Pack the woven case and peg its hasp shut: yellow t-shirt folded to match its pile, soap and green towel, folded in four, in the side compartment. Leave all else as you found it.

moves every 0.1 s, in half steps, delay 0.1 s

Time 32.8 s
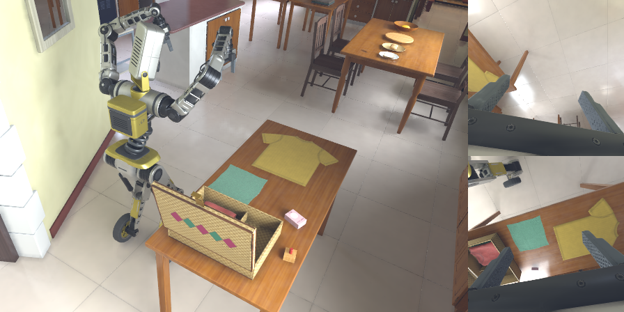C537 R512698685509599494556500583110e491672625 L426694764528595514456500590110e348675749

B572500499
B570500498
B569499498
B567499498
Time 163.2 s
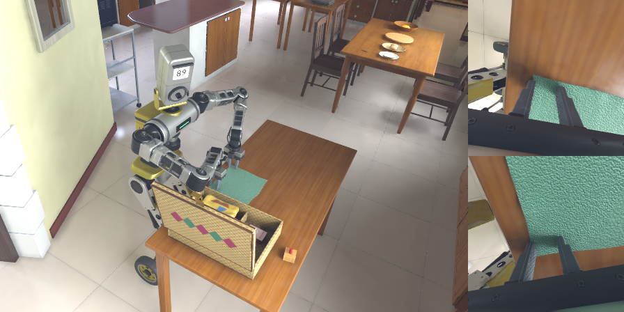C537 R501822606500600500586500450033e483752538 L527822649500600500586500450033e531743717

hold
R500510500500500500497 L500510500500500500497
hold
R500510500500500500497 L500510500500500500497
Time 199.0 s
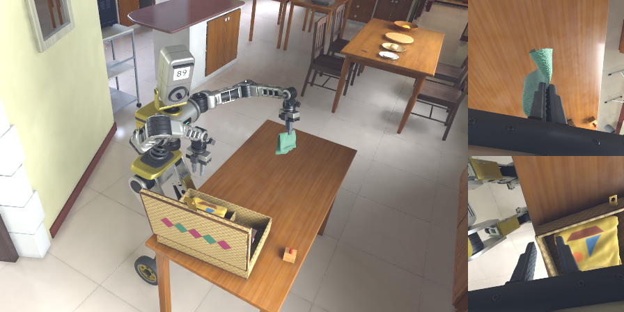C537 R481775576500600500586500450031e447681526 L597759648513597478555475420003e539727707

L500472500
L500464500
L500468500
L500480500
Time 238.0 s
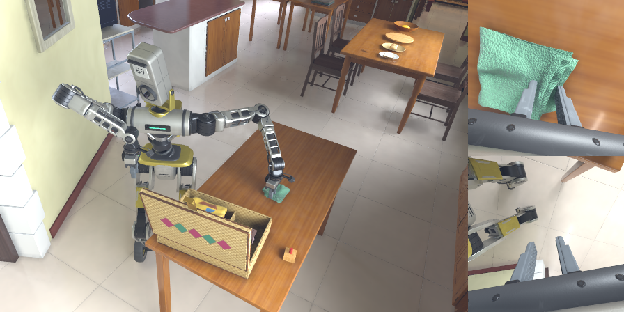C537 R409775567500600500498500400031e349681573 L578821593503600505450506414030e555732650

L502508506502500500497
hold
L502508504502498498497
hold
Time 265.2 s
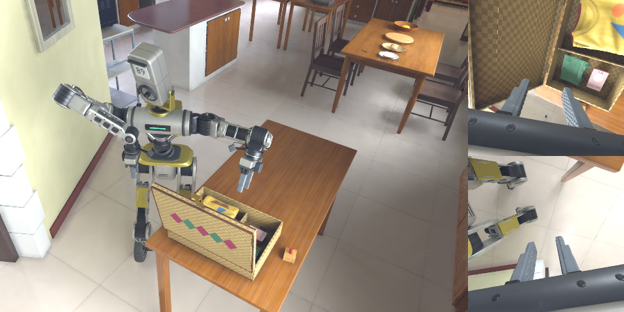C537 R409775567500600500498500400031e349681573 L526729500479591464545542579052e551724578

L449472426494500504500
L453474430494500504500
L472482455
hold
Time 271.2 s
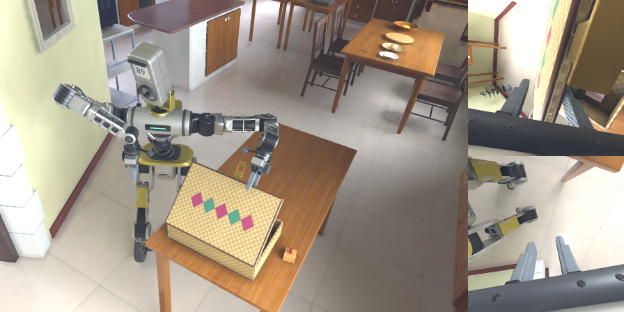C537 R410775567500600500498500400031e349681573 L537747521467574441536567564052e562729623

L515532525490500506500
L515530525490500506500
L515532527490500506500
L513534525492500506500
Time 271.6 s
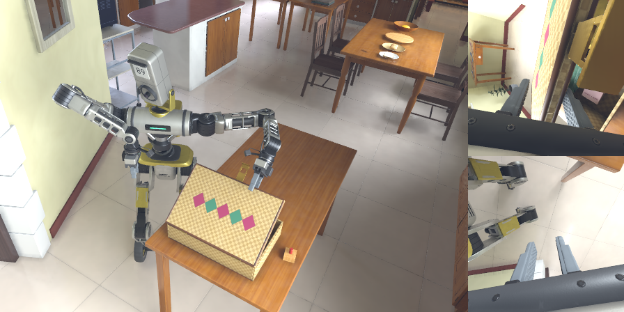C537 R410775567500600500498500400031e349681573 L541755527463567435533575558052e560728634

L509536520492500506500
L509538518492500506500
L509540518492500504500
L509538518492500504500
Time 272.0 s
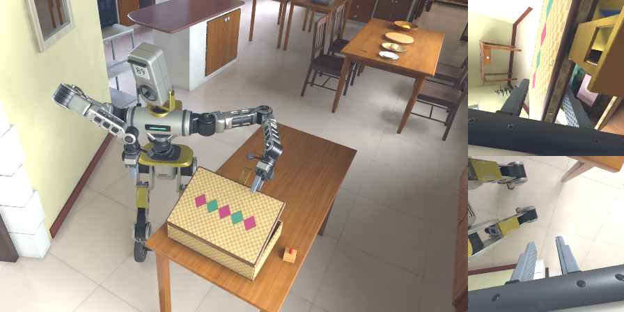C537 R410775567500600500498500400031e349681573 L543763532461560431529580553052e558728641

L509536518494502504500
L506522510
L502508504
L500500500
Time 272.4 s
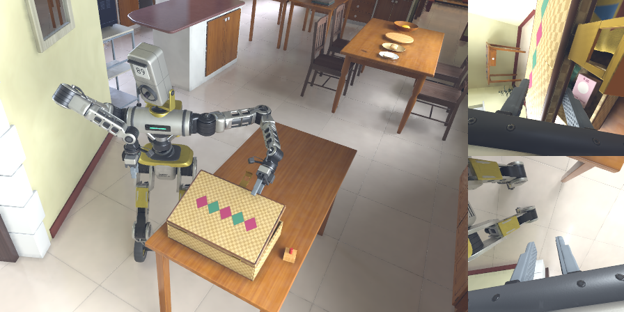C537 R410775567500600500498500400031e349681573 L545770535459556428528583549052e557731645

L500500500500500500500
hold
L500502500
L502520504498500502500
L504540508496500502500
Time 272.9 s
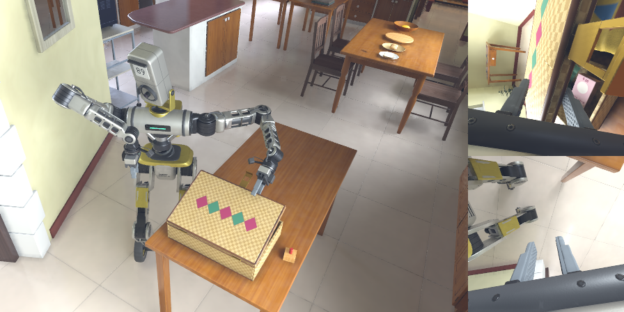C537 R409775567500600500498500400031e349681573 L545771535459556428528583549052e557731645

L506550510496500502500
L504550508496500502500
L502542506
L502534506
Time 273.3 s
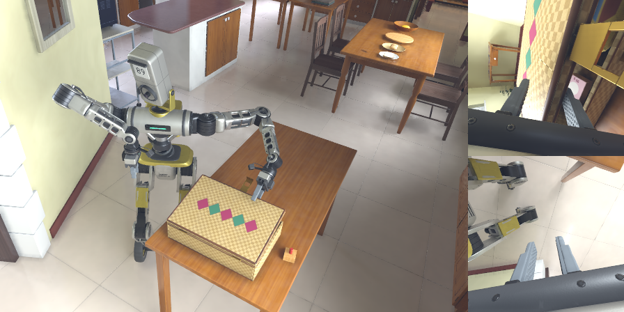C537 R410775567500600500498500400031e349681573 L546781537458553426526585546052e557734646

L502530506
L502528506
L502524506
L504518506
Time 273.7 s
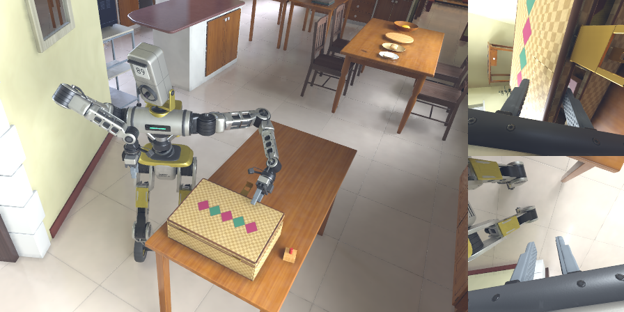C537 R410775567500600500498500400031e349681573 L546788538458553427526585546052e557736646

L506508508e496512508
L506504510e493516512
L506502510e493514512
L505502512e493512512
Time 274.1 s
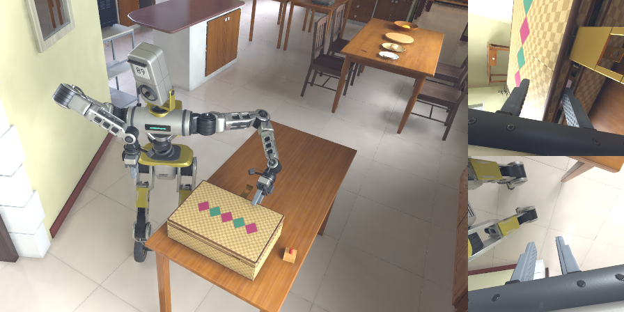C537 R410775567500600500498500400031e349681573 L547790540458553427526585546052e556738647

L505506512
L505508512
L509506516
L513502523e489512518
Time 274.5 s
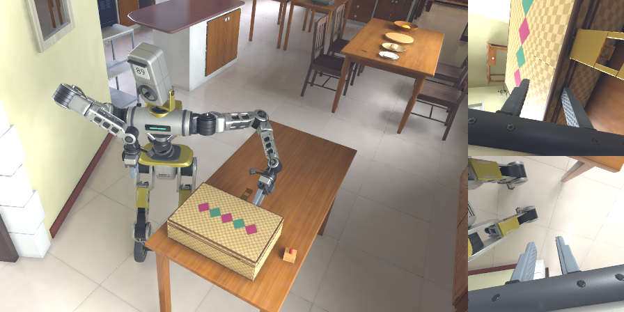C537 R409775567500600500498500400031e349681573 L549791543458553426526585546052e555740649

L519490531e483518527
L523480535e481512531
L517484525
hold
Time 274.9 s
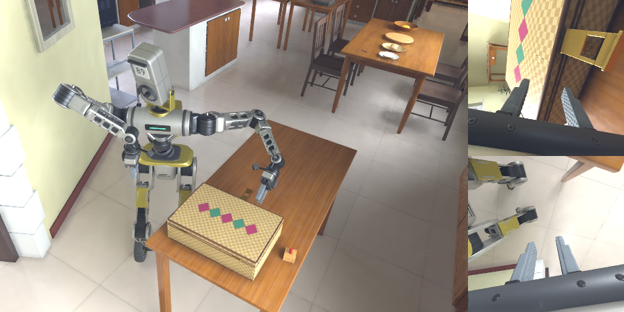C537 R409775567500600500498500400031e349681573 L553789549458553426526585546052e551743655

hold
hold
L496494504510492506460
L494490508519486515460
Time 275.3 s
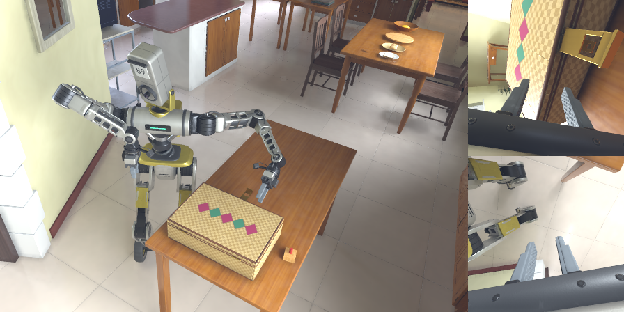C537 R409775567500600500498500400031e349681573 L553788550458554427526584547052e551743655

L492488508523482517464
L492488508523482515500
L492488508523482515500
L494488506521482515500
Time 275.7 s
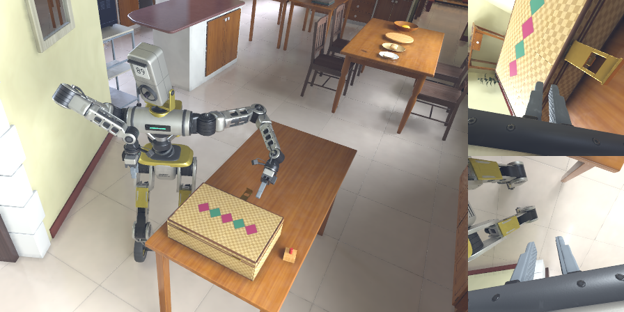C537 R409775567500600500498500400031e349681573 L552786552461561431509577564011e552735656

L494488506521480515500
L494488508521480515500
L492490508521480513500
L494490508521478513500
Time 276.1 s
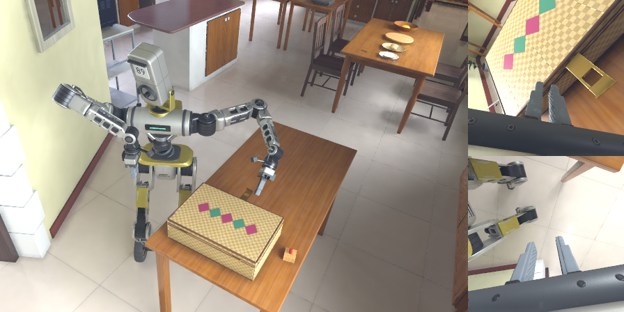C537 R409775567500600500498500400031e349681573 L550783553464568436490565575011e552727655

L494488508521478513500
L494488508521478513500
L490494508519478513500
L490502508519476513500
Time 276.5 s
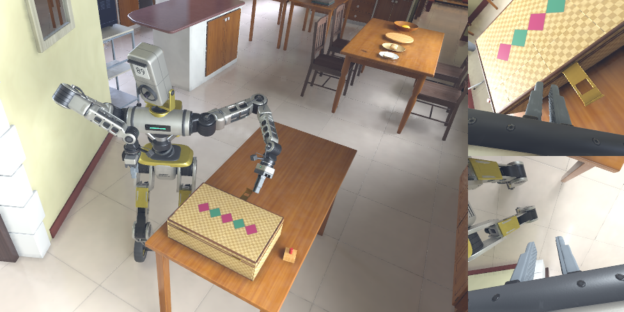C537 R409775567500600500498500400031e349681573 L548781555467575442472550582011e552720654

L488508507519474513500
L488510507519474513500
L488508507519474513500
L488508507520474511500
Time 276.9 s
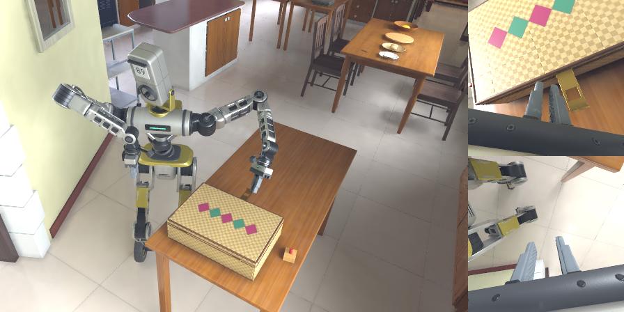C537 R409775567500600500498500400031e349681573 L546782556470579447454537581011e551714652

L486508507520474511500
L488508509518474511500
L488508509518472511500e499482488
L488508509518472509500e497476486
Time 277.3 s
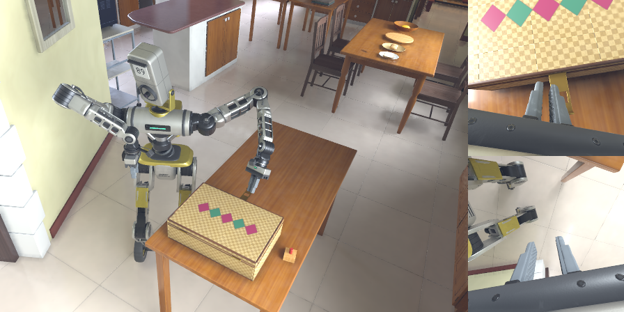C537 R409775567500600500498500400031e349681573 L543784558473585454434519573011e551707649

L488510507518472509500e497474480
L488510507518472509500
L488508507518470507500
L488508507516472507500
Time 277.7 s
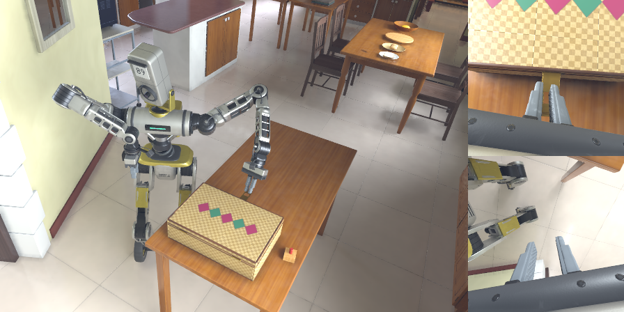C537 R409775567500600500498500400031e349681573 L540786560477589460419505558011e550702645

L492504506510484504500
L498502502
hold
hold
L500512500
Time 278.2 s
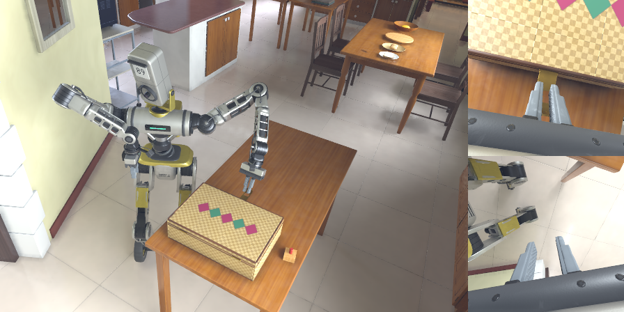C537 R410775567500600500498500400031e349681573 L539787561479591464413500550011e550699642

L500524502
L500530502
L500530502
L500528502
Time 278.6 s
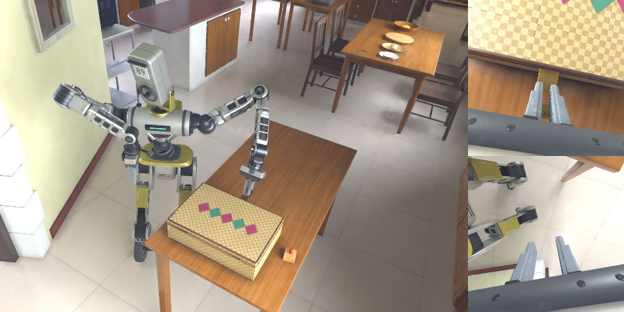C537 R410775567500600500498500400031e349681573 L539791561479591464413500550011e551700640

L500524502
L500522498
L496522494
L494518492
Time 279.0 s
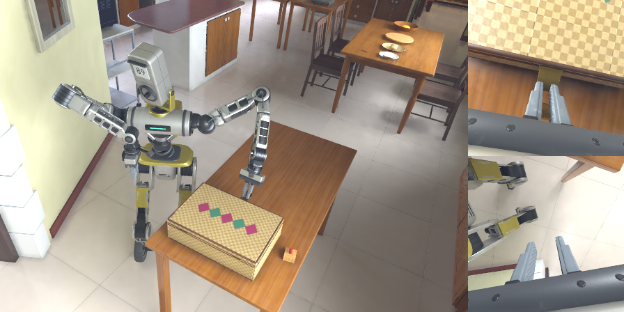C537 R409775567500600500498500400031e349681573 L539797561479591464413500550011e553701637

L494512490
L492510490
L493508488
L494504490
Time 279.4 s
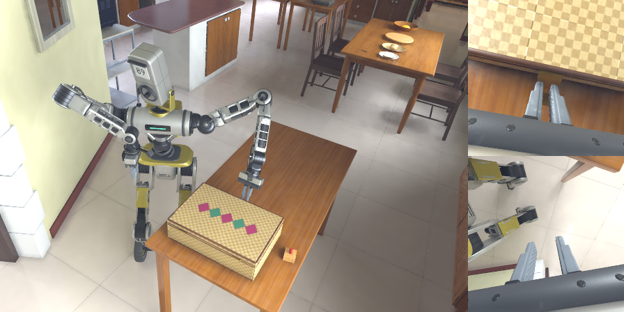C537 R409775567500600500498500400031e349681573 L538800559479591464413500550011e554703633

L496502492
L496500494
L496500494
L496502496
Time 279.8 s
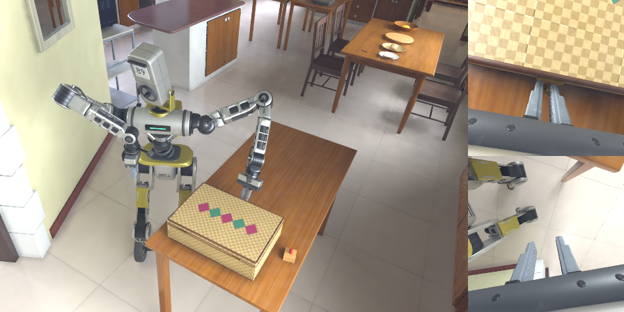C537 R409775567500600500498500400031e349681573 L537801557479591464413500550011e555703631

hold
hold
hold
L504490508
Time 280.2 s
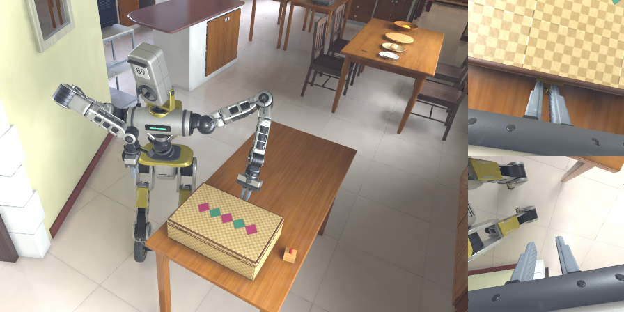C537 R410775567500600500498500400031e349681573 L536801557479591464413500550011e555703631

L511480517
L521462523
L527444519500498502500
L526436507504490504500
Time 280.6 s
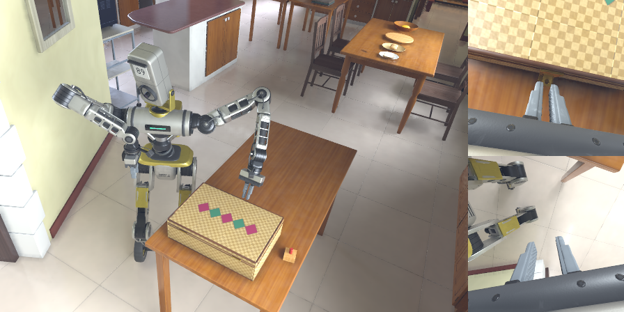C537 R409775567500600500498500400031e349681573 L540795561479591464413500550011e553701636

L520438495506484504500
L510462492506488502500
L504488496
hold
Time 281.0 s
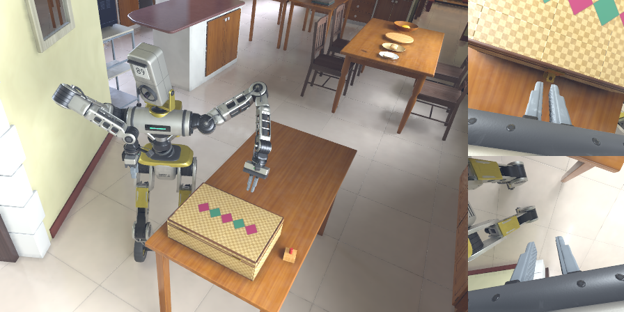C537 R409775567500600500498500400031e349681573 L543784560480591465409496542011e549698642

hold
hold
hold
Le506514508
Le509528516
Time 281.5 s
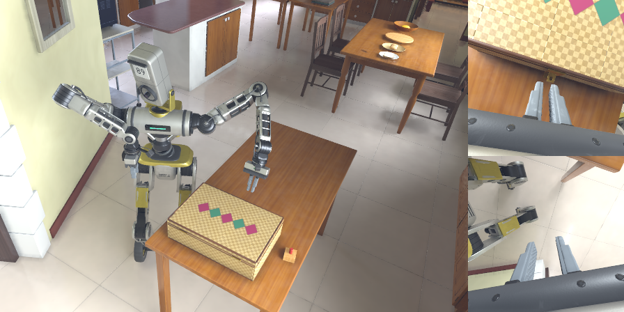C537 R409775567500600500498500400031e349681573 L543784560480592465409496542011e549698641

Le509530516
Le507530516
Le507532516
L504498494500498500525e508528510
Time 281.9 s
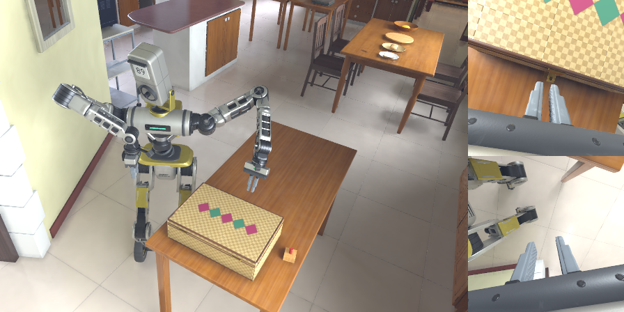C537 R409775567500600500498500400031e349681573 L543784560480591465409496542011e551704645

L517496479498488496500e508514492
L530492463498476492500e511504476
L534492455500470494500e513498469
L536492456502466498500
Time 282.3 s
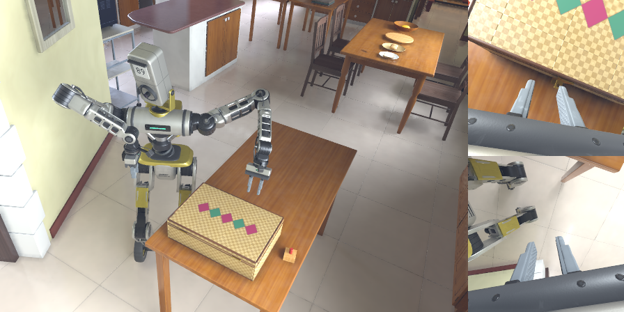C537 R409775567500600500498500400031e349681573 L546783556486592463406499534036e553707644

L536492458502466500500
L536492460502466500500
L536494458500466500500
L536494456500466500500
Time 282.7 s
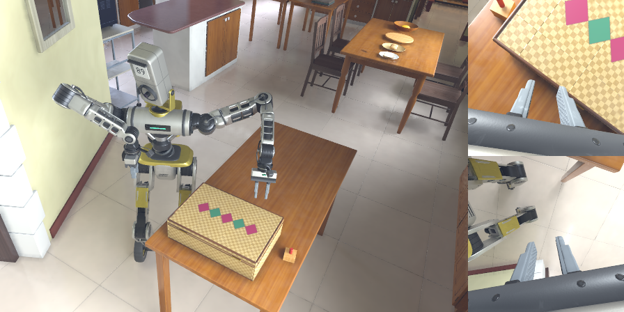C537 R409775567500600500498500400031e349681573 L555782545497592462400499506036e556708636

L538492456502466498500
L536494458502466498500
L532500455502466500500
L530506451502468500500
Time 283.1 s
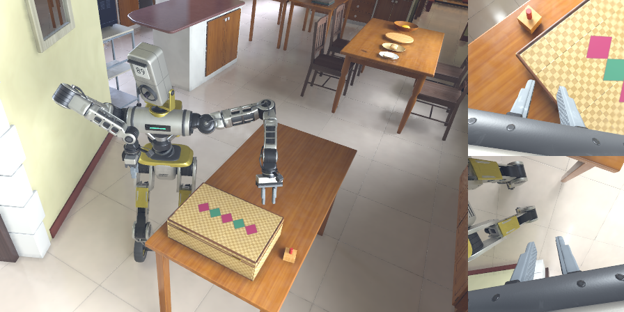C537 R409775567500600500498500400031e349681573 L563780536507593464402500480036e559713627

L530508451502468500500
L532508451502468500500
L532508451502468500500
L532508451502468500500
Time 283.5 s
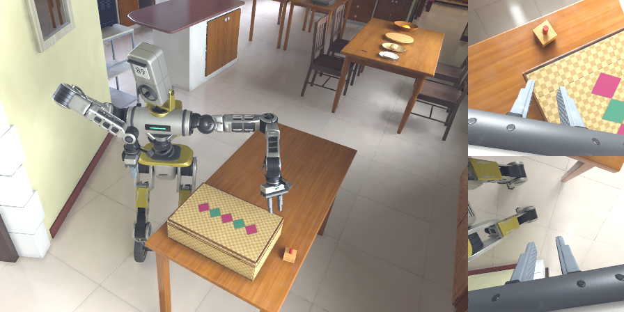C537 R409775567500600500498500400031e349681573 L570782525515594468410500457036e562725616

L532508451502468500500
L530510451502468500500
L528508449502468500500
L528506447502468500500e471532423
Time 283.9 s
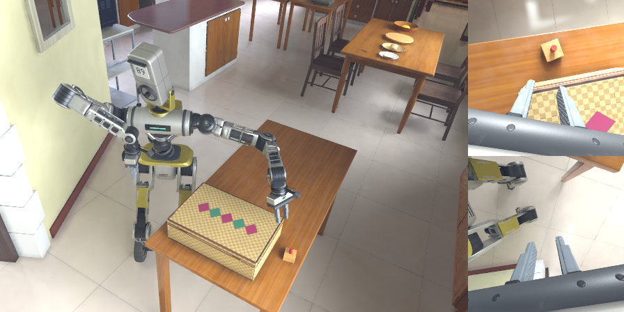C537 R410775567500600500498500400031e349681573 L576784514521594474423500436036e560743601

L528516449502470500500
L528528451502472500500
L528534449500474500500
L528534453500476500500
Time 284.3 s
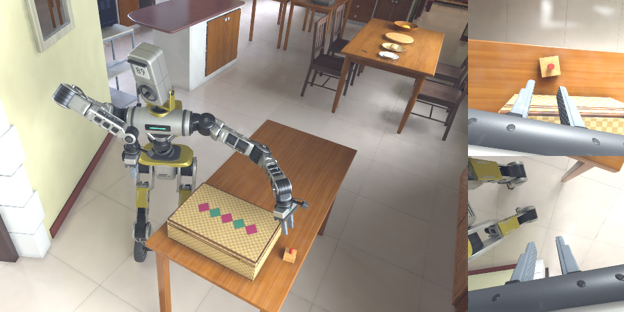C537 R410775567500600500498500400031e349681573 L582789503524595482439500420036e553749584

L521534471500484498500
L517536485498492498500
L516536491498494498500
L512530493500494498500
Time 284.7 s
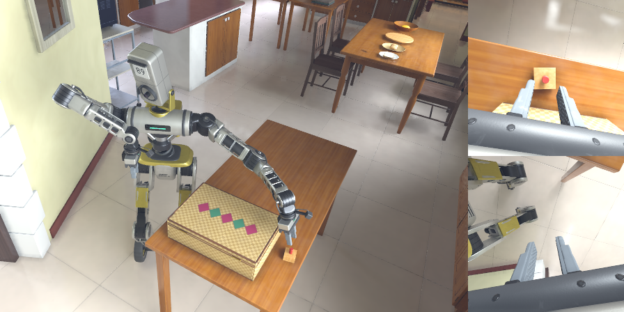C537 R409775567500600500498500400031e349681573 L586797498526595485449500414036e545750573

L506516494
hold
hold
hold
L500530502
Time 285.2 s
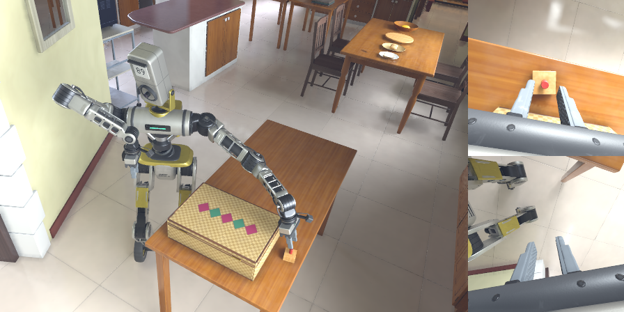C537 R409775567500600500498500400031e349681573 L587800497527595485451500413036e543750571

L498556504
L498552502
L498530500
L498522498
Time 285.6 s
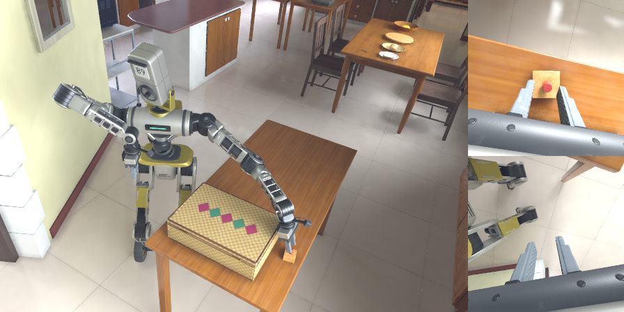C537 R410775567500600500498500400031e349681573 L587808497527595485451501413036e542753571

L500520498
hold
L500502500
L500500500
